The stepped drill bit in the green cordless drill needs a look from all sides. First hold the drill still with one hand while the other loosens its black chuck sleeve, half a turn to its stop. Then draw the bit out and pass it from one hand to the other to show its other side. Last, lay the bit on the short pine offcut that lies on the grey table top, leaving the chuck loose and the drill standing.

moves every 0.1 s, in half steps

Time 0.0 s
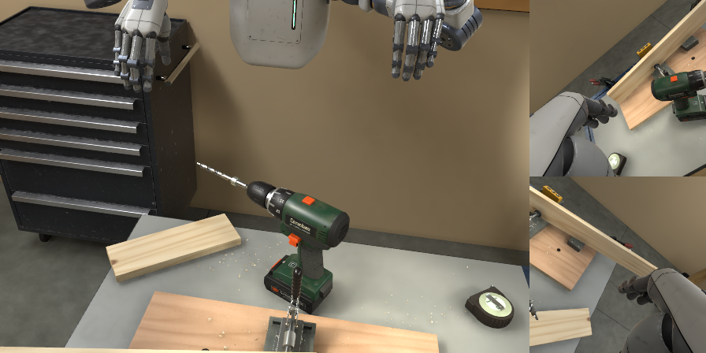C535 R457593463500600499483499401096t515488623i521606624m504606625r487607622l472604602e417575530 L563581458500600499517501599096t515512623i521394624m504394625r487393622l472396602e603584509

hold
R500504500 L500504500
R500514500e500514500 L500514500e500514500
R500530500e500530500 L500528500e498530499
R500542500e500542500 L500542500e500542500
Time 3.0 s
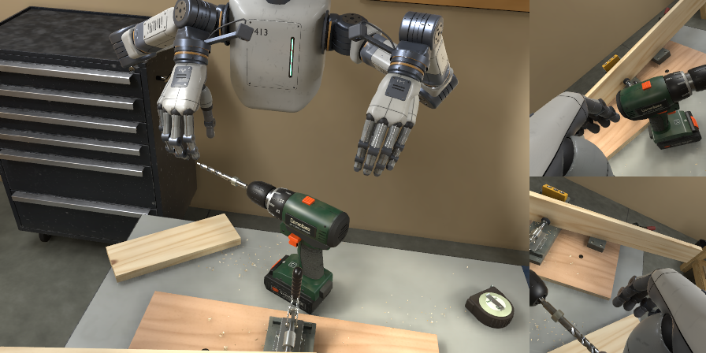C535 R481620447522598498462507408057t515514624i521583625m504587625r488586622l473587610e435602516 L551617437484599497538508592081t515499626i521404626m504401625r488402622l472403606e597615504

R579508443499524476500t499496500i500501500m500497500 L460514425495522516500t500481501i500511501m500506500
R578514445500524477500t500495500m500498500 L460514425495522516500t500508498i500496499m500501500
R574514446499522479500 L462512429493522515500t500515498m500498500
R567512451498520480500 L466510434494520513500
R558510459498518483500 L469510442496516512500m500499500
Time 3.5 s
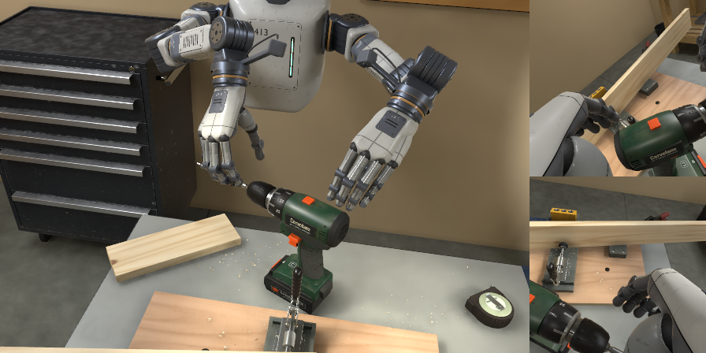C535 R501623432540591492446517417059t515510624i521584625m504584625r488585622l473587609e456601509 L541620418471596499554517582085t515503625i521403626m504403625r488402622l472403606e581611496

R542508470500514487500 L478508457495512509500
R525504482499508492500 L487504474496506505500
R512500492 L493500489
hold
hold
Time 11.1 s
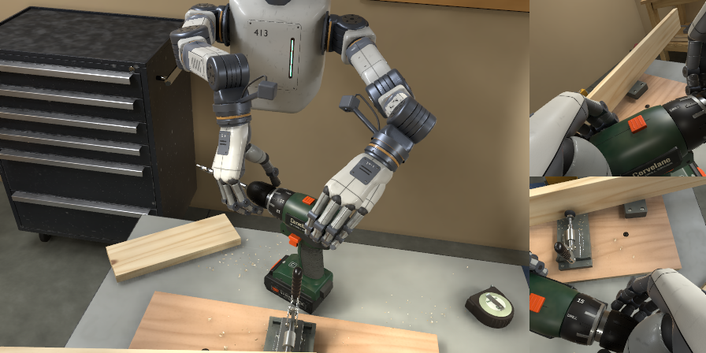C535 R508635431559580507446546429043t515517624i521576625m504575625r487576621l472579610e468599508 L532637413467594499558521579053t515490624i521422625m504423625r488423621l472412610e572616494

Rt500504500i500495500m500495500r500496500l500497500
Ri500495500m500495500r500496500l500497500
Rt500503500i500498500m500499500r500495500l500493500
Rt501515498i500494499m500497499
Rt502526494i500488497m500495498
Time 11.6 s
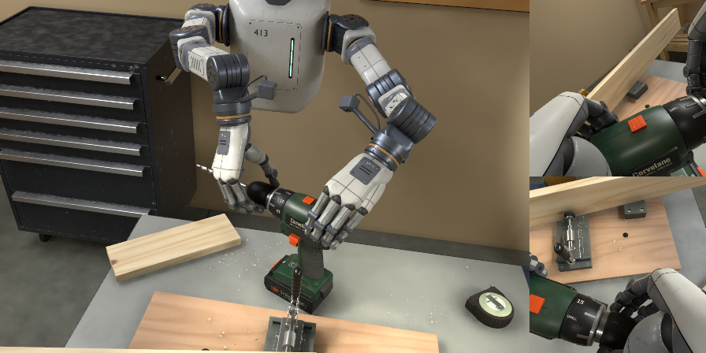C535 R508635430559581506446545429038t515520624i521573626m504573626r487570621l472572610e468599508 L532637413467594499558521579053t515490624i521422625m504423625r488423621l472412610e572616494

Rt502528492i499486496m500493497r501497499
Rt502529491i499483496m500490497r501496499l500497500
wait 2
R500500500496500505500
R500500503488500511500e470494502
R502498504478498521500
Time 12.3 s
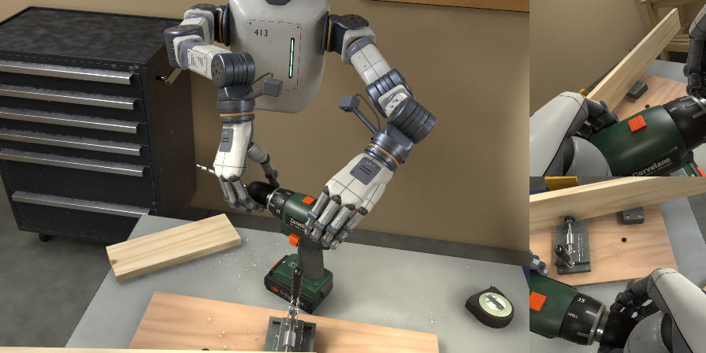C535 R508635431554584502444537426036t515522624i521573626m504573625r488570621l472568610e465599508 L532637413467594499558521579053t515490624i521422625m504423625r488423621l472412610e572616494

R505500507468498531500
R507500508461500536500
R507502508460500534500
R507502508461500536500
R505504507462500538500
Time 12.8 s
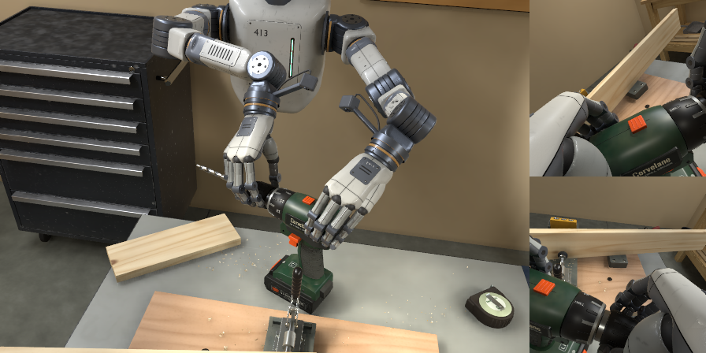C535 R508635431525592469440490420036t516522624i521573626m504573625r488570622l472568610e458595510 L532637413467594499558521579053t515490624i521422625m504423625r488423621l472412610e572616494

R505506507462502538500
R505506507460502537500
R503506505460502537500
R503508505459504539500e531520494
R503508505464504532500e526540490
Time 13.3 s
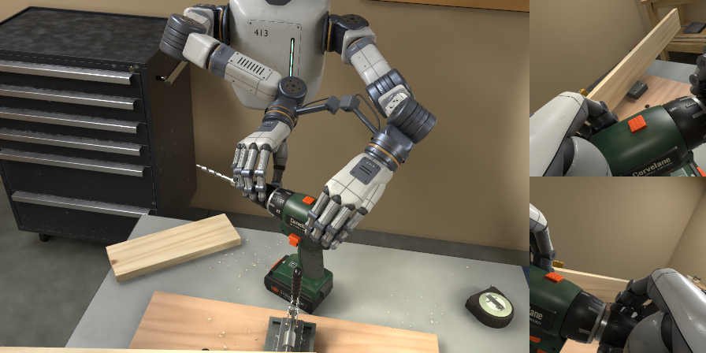C535 R509635432496577436451443434036t516522624i521573626m504573625r488571622l472568610e463595509 L532637413467594499558521579053t515490624i521422625m504423626r488423621l472412610e572616494

R502506504473504524500e516540493
R502506501482502516500
R500504500
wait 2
Rt500514497i500491498m500495499r500498499
Rt500499500i500499500m500499500r500499500
Rt500498500i500502500m500502500r500502500l500502500
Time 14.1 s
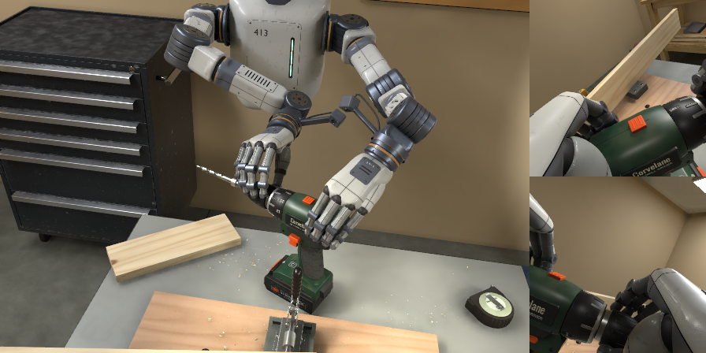C535 R509636432489569428456432441037t516521624i521574626m504574626r487571622l472568610e466600508 L532637413467594499558521579053t515490624i521422625m504423626r488423621l472412610e572616494

Rt500496500i500504500m500504500r500504500l500505500
Rt500493500i500507500m500507500r500506500l500514500
Rt499494500m500506499r500508500l500511500
Ri500502500m500502499r500505500l500507499
Rt499499500
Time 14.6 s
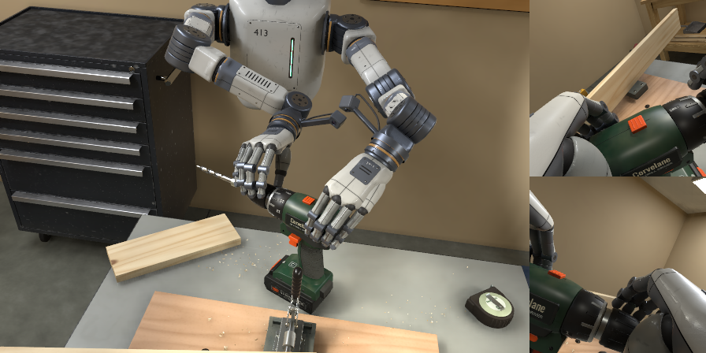C535 R509636432488569428456432441052t515514624i521581626m504580625r487580622l472581609e466600508 L532637413467594499558521579053t515490624i521422625m504423626r488423621l472412610e572616494

Ri500499500
Rt500501500
R498498499505502497500e496508499
R496496499516502487500e482506501
R494494498527500476500
R494492495539498467500
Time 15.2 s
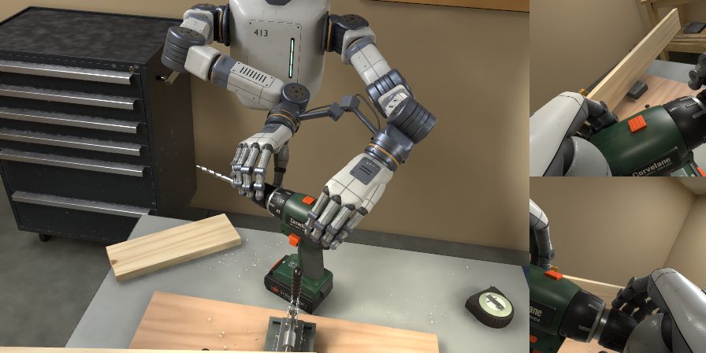C535 R508636432495578437450444435051t515514624i521580626m504580625r487580622l472582609e463600508 L532637413467594499558521579053t515490624i521422625m504423626r488423621l472412610e572616494

R495492493545498459500
R495494493548498456500
R493496492549498455500
R493498492548500456500
R497500495541500461500
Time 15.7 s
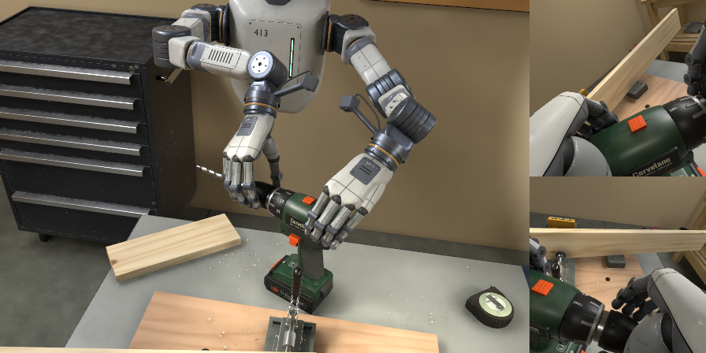C535 R508635431531592477439500421050t515514624i521580626m504580625r487580622l472582609e458600509 L532637413467594499558521579053t515490624i521422625m504423626r488423621l472412610e572616494

R498500496532500469500
R497500497521500481500t500505500i500495499m500495500r500495500l501494500
R500500500508500493500
Ri500495500m500495500r500495500l500494500
Rt500504500i500501500m500495500r500495500l500495500
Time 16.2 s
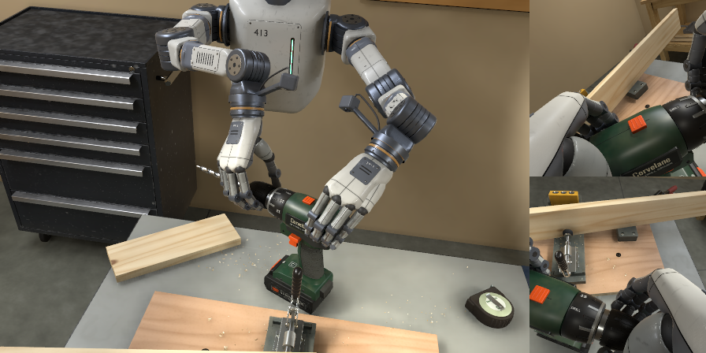C535 R508635431545589492441523423042t515519624i521576625m504575625r487575622l473576609e460600509 L532637413467594499558521579053t515490624i521422625m504423626r488423621l472412610e572616494

Rm501500500r500495500l500494500
Rt500503500i500501500m500501500r500495500l500495500
Rt499500500m500499500r500499500l500500501
Rt500510498i500494499m500496499r500497499l500502500
Rt502521495i500488498m500493498r500496499
Rt503527492i500486498m500491498r501495499
hold
Rt502527492i499486497m501490498r501495499l500499500
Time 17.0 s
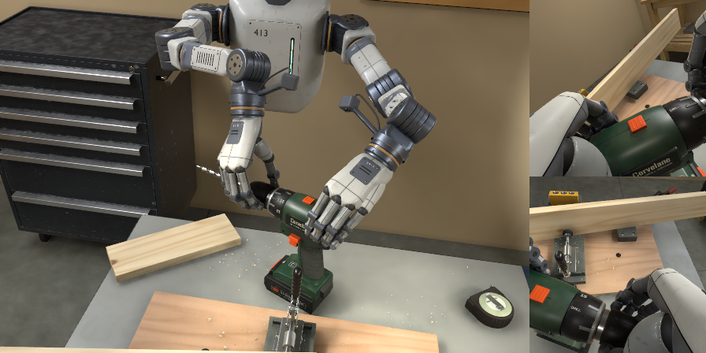C535 R508635431545589492441523422036t515523624i521574625m504574625r488571622l472572609e460600509 L532637413467594499558521579053t515490624i521422625m504423626r488423621l472412610e572616494

R500500500t502526492
hold
R502500501496500505500l500499500
R502500501488500511500
R502500504477500520500t502523494i500488498m500492498
R503500505467500528500t501520495i500490498m500493498
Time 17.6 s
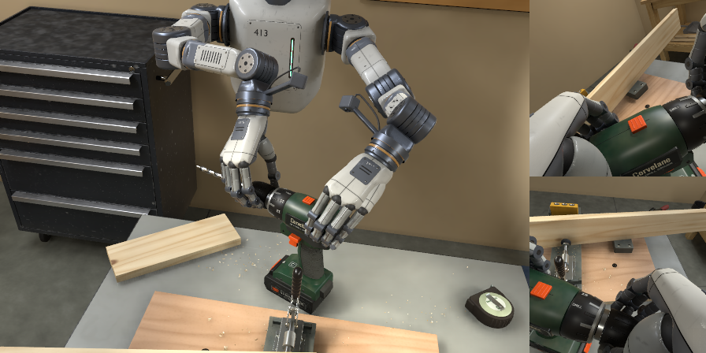C535 R508635431535592481440507420036t516523624i521575625m504574626r488571622l472571609e458600509 L532637413467594499558521579053t515490624i521422625m504423626r488423621l472412610e572616494

R503502505462500534500t501518496r500496499
R503504505461502536500e504504498
R503504505461502536500t501520495
R503506505461502536500t501524493i500489498r500496499
R502506504461504536500t501526492i500487497m500492497r500495499
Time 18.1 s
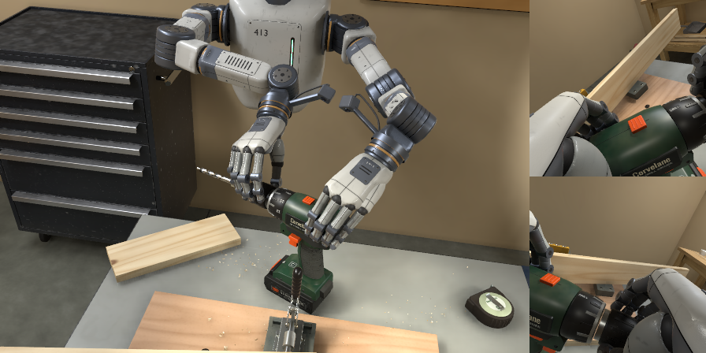C535 R508635432506585448445459427036t516522624i521574625m504573626r487571622l472571609e459600509 L532637413467594499558521579053t515490624i521422625m504423626r488423621l472412610e572616494

R500508503461504536500t501527491m500491497
R502506501467504532500t501527492e527522496
R500506500473504524500e518530497
R498504499483502515500
R497502497491502508500
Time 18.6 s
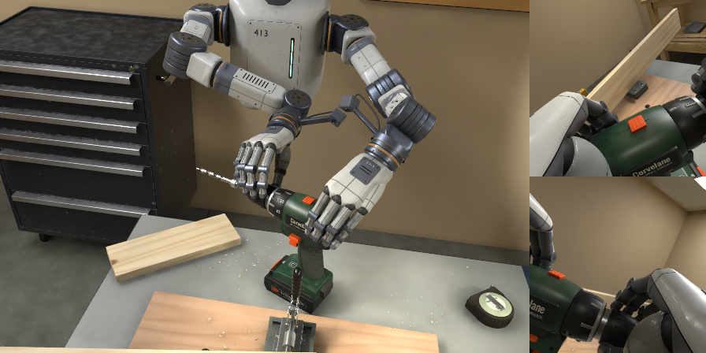C535 R509636432489569429456432441036t516523624i522575625m504574626r487571622l472571609e464604508 L532637413467594499558521579053t516490624i521422625m504423626r488423621l472412610e572616494

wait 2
Rt500520495i499489498m500492497
Rt500507499i500496500m500497500r500498500
Rt500499500i500501500m500501500r500501500l500501500
Rt500497500i500503500m500503500r500503500l500504500
Rt500495500i500505500m500505499r500505500l500506500
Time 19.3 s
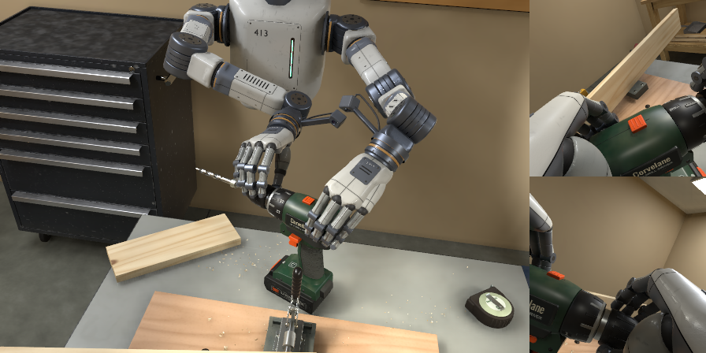C535 R508636432488569428456432442042t516520624i521577625m503576626r487573622l472573609e464604508 L532637413467594499558521579053t516490624i521422625m504423626r488423621l472412610e572616494

Rt499493500i500505500m500505499r500509499l500510500 Li501517497r499504500
Rt499493500i500501500m500503499r501506499l500507500
Rt499496501
Rt499500500m501500500
hold
R499500502t500496500i500505500m500504500r500505500l501503500
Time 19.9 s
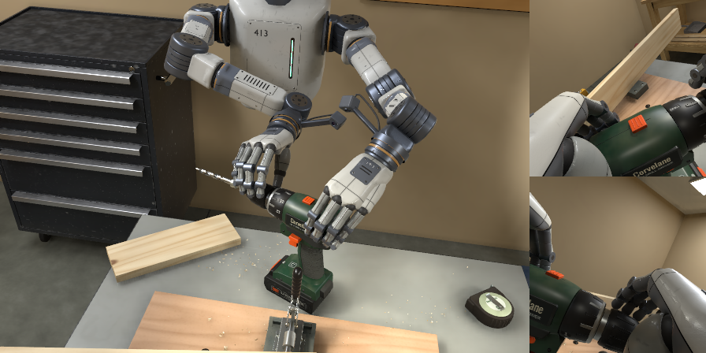C535 R508636432487568428456431442051t515514624i521580625m504580625r488580621l472581609e465604508 L532637413467594499558521579053t516490624i522422625m504423626r487423622l472412610e572616494

R495498509
R486494517500502500500l501503500
R475488531498504499500l500503500e481466505
R468486543498504499500t500495500i500505500m500505500r500505500l499507499e477444510
R457488550498504499500t500495500m500505500r500505500e472442513 Li499517497r501505499
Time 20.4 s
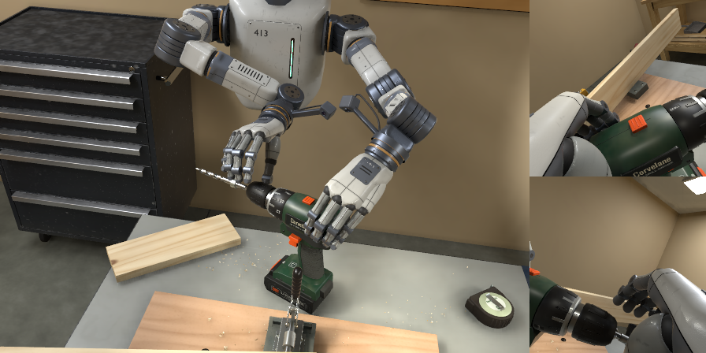C535 R502633439486568428454431444064t515507624i521587625m504586625r487587622l472589609e460597509 L532637413467594499558521579053t516490624i522422625m504423626r487423622l472412610e572616494

R453492549500504500500l500503500e466458514
R451496548499504502500m500502500
R455498543497502503500t500499500l501500500
R465500534
R478498521l500501500
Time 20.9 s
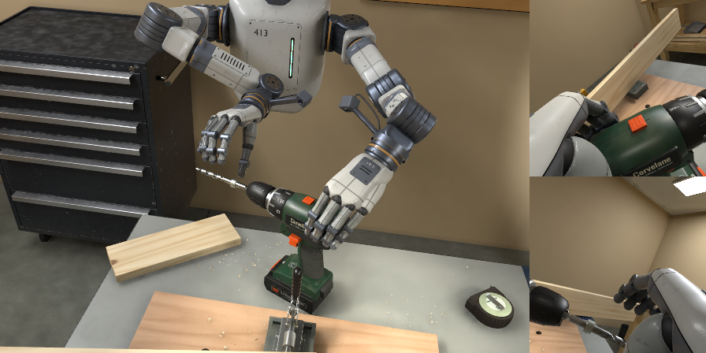C535 R492632450484566427454429446070t515504624i521589625m504589625r487590621l473591609e451591512 L532637413467594499558521579053t516490624i521422625m504423626r488423621l472412610e572616494

R488498511
hold
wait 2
Ri499501500m500499500
Rt500496501i498505501m500488498r500493499l500499500
Rt500490500i496511500m501466482r500475491l502482502
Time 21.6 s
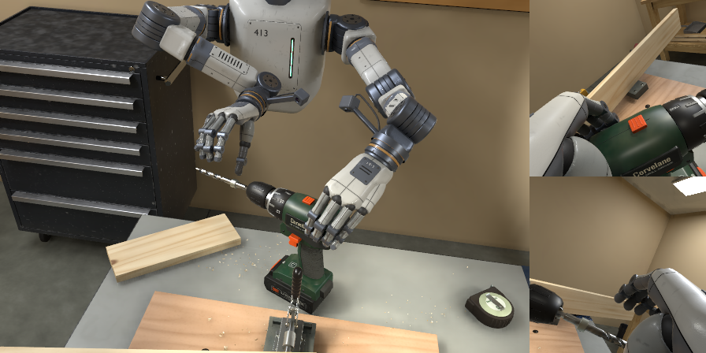C535 R490632451484566427454429446070t515503625i520591626m504586625r487588621l473590609e449590513 L532637413467594499558521579053t516490624i521422625m504423626r488423621l472412610e572616494

Rt500486499i495513499m502460463r502456470l506456489
Rt500488498i496510498m502469459r502462454l507450463 Lt499469494
Rm501488472r503479457l503471454
Rl500495466
Rm500499494l500502486
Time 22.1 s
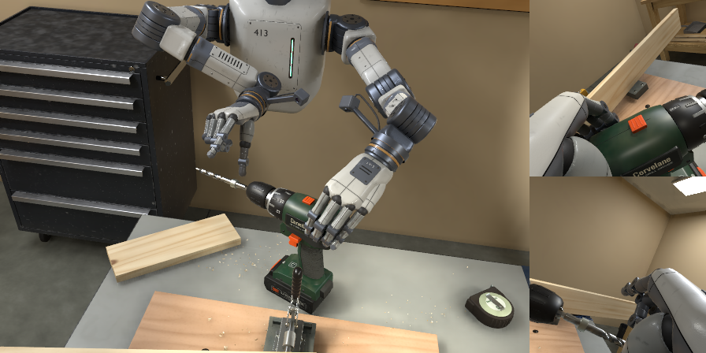C535 R490632451484566427454429446071t515488623i515605624m506544579r490541569l478538566e449590513 L532637413467594499558521579053t516491624i521422625m504423626r488423621l472412610e572616494

Rm501500495
R500502500t500515501i500489501r500500498l501500496
R500502497t500516500r500500499
R499504494t500514498i500487499
R498508493499500502500t500509493i500487489
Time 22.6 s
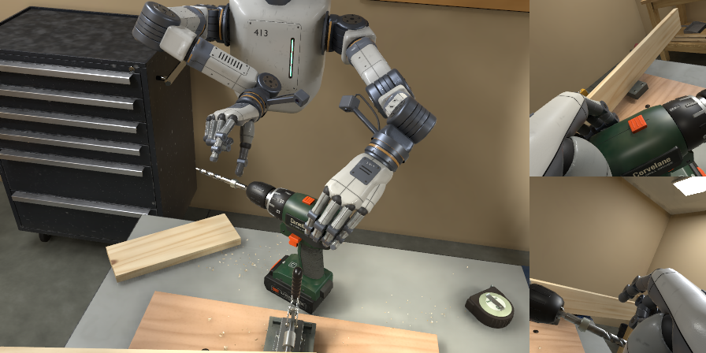C535 R490633451484566427454429446050t515504623i515593625m507544574r490540566l479539559e450590513 L532637413467594499558521579053t516491624i521422625m504423626r488423621l472412610e572616494

R498510490t501511485i501485483
R498510490t501510485i501489485
R498508490t501511490i501491493
R498508490t499504498i499501500
R499510489t500506498i501495498m500500499r500500498l500500499
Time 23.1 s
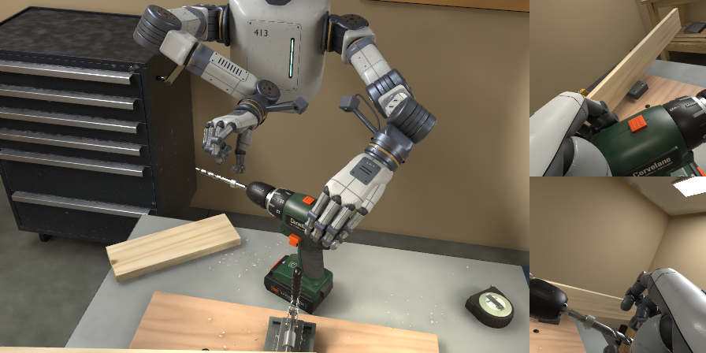C535 R489635448484566426455429447025t516519607i516575608m507544574r490540566l479539559e450592512 L532637413467594499558521579053t516491624i521422625m504423626r488423621l472412610e572616494

R499510489i501495499m499500500r499500500l500500501
R498510490498498499500t501503499r500500501
R499510492t501502500m500500501r500500501l500500501
R498510490
R499510489t500502500
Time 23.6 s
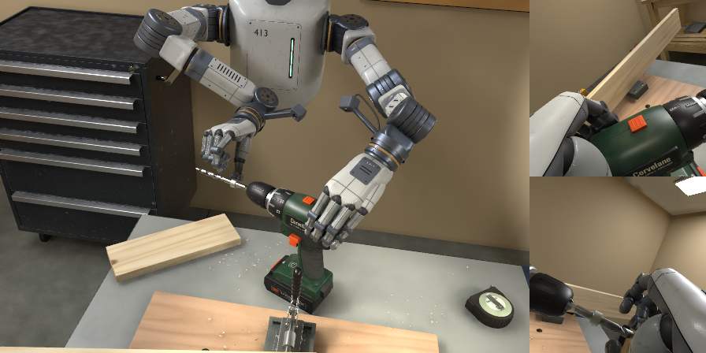C535 R489638445485565426455429446019t517523606i517570607m506544574r490540566l479539560e450594511 L532637413467594499558521579053t516491624i521422625m504423626r488423621l472412610e572616494

R499510489t500502499i500496499m500500499r500500499l500500499
R499508492t500499500i499500500m499500500
R498506493t500499500m499500500
R499504494t500500501i500502501m500500501
R500502497r500500501
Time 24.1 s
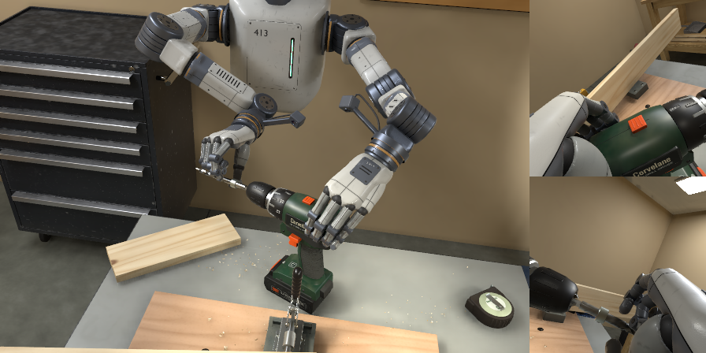C535 R489640442485565426455429446018t517524606i517569607m506544574r490540566l478539559e451596511 L532637413467594499558521579053t516491624i521422625m504423626r488423621l472412610e572616494

hold
Rt500505500i500495500
hold
Ri501495500
R500500500i501495500
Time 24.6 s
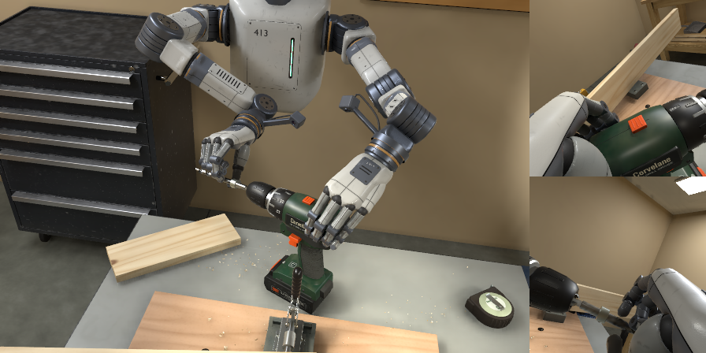C535 R489640442485565426455429446011t517529607i517565608m506544575r490540566l478539559e451596511 L532637413467594499558521579053t516491624i521422625m504423626r488423621l472412610e572616494

Rt501501500i501495500
Rt500502500i500495500
Rt500503500i500495500
Rt500504500i500495500
Ri500500499
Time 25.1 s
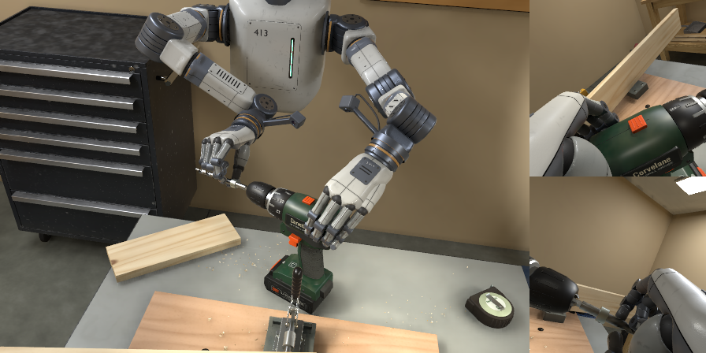C535 R489640442485565426455429447004t517532607i518559609m506544574r490540566l478539559e451596511 L532637413467594499558521579053t516491624i521422625m504423626r488423621l472412610e572616494

Rt500504499i500501499
hold
Rt500503500
Rt500503500
hold
Rt500502500
Rt501501498i501496498m500500499r500500499
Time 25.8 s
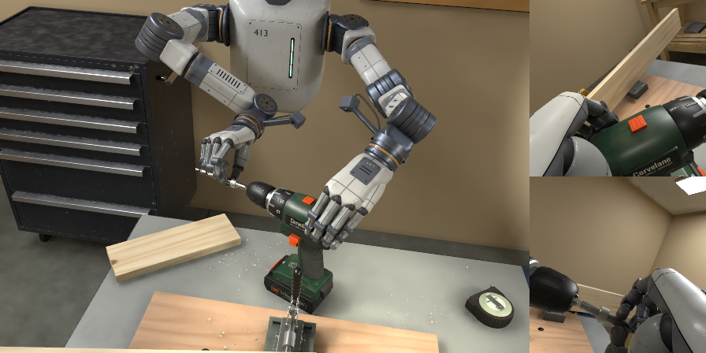C535 R489640442485565426455429446000t517538607i518560608m506544575r490540566l478539559e451596511 L532637413467594499558521579053t516491624i521422625m504423626r488423621l472412610e572616494

Rt501505496i501492496m500500497r500500497l501501498
Rt501509494i502489494
Rm500500497r500500497l501501497
R500500500t501509495i502491496m500500497r500500497
Rm500500497r500500497l500500498
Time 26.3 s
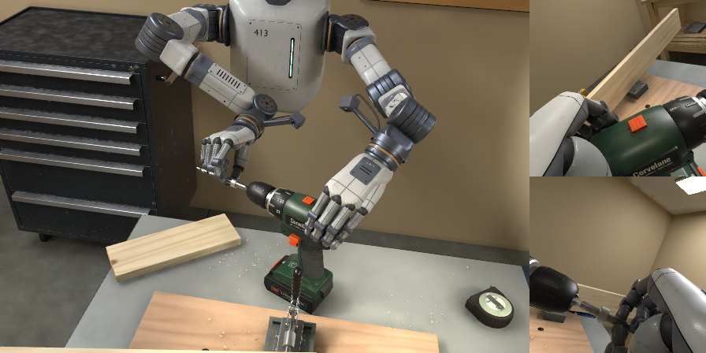C535 R489640442485565426455429447000t518539605i519557607m506544570r490540562l479540556e451596511 L532637413467594499558521579053t516491624i521422625m504423626r488423621l472412610e572616494

Rm500500497r500500497l500500498
R497500503i501490495m500500497r500500497l500500498
R492500507
R486500512m500500497r500501497l500501498
R480500515
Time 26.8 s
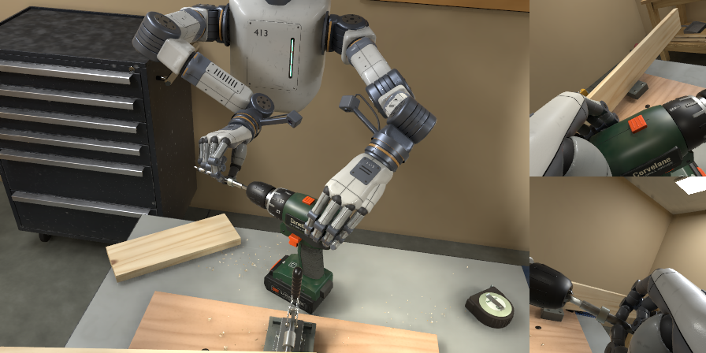C535 R487641444485565426455429446000t518538605i519557607m506544565r490540558l479541553e449595511 L532637413467594499558521579053t516491624i521422625m504423626r488423621l472412610e572616494

R477500515502500501500
R477500515t501509495m500501498r499501499l500501498e482484509 Lt498476497i500513498m500508498r501503500
R475500516504500498500e481484511 Lt499492500i500504500m500503500r500501500
R476500514508500496500 Lt500501500i500499500m500499500r500499500
R477502510516500493500r500502499 Lt500503500i500497500m500497500r500497500l500497499
